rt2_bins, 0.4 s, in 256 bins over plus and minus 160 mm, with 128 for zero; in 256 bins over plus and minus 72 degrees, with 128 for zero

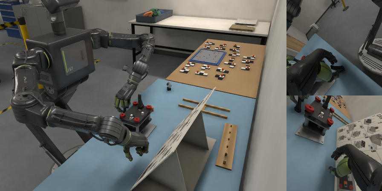R 594 -236 58, 0 0 -100, 31 95 0, 30, tips 15 25 124, 24 69 125, 7 69 125, -10 40 66, -21 39 60. L 373 17 64, 0 0 -100, 32 95 0, 29, tips 15 -25 124, 23 -69 125, 7 -70 126, -10 -40 66, -22 -39 60. Base. Camera 930 -748 673, -43 75 -50, 87 49 -2

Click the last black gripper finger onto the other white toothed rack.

0 128 128 128 128 128 128 175 128 128 128 128 128 128 128 128 128 128 128 128 128 128 128 129 128 105 128 128 128 178 128 128 128 128 128 128 128 128 128 128 128 128 128 128 128 128 128 128
